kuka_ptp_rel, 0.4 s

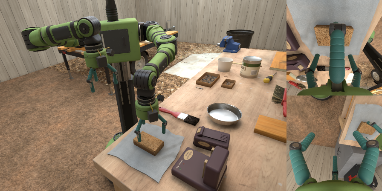R joints 101 23 -86 92 -79 98 -110, 476 -59 226, 0 0 -100, 0 100 0, 102. L joints 86 10 -97 44 93 -82 19, 616 109 66, 0 0 -100, -26 -96 0, 102. Torso joints 775. Camera 1127 65 529, -87 6 -50, 11 99 -8

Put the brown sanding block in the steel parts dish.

R: PTP_REL {A1 0.01, A2 0.02, A3 0.01, A4 0.06, A5 0.01, A6 0.00, A7 0.03}
R: GRIP(102.0)
L: PTP_REL {A1 -3.56, A2 -1.81, A3 -0.15, A4 -4.17, A5 -1.35, A6 2.86, A7 -1.58}
